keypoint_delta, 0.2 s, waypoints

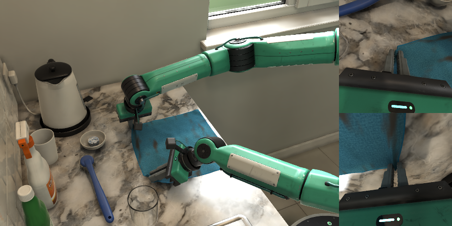R -133 771 883, -13 94 31, -93 -1 -37, 9. L -50 770 646, -76 64 11, 14 0 99, 8. Camera 1697, 0 63 78, 100 0 0

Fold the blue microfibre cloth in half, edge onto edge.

R501503501498499499506500503 L499503503501501495503501504
